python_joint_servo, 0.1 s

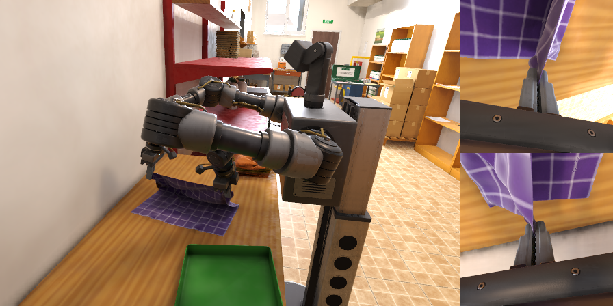R joints 105 -4 -115 65 -70 11 164, 645 -34 915, 23 -5 -97, 7 100 -3, 2. L joints 106 19 -108 140 -47 -6 15, 315 41 910, -10 -40 -91, -19 -89 41, 2. Torso joints 672. Base. Camera 224 930 1414, 10 -93 -36, -99 -12 4
right.servo_j([1.831, -0.077, -2.012, 1.135, -1.221, 0.190, 2.866])
right.gripper.move(0.002)
left.servo_j([1.854, 0.338, -1.890, 2.446, -0.818, -0.099, 0.266])
left.gripper.move(0.002)
torso.move(0.672)
base.move(0.000, 0.000, 0.000)

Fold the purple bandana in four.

right.servo_j([1.798, -0.119, -2.019, 1.088, -1.202, 0.168, 2.871])
left.servo_j([1.810, 0.397, -1.918, 2.454, -0.821, -0.133, 0.190])
left.gripper.move(0.003)
base.move(0.000, 0.000, -0.001)
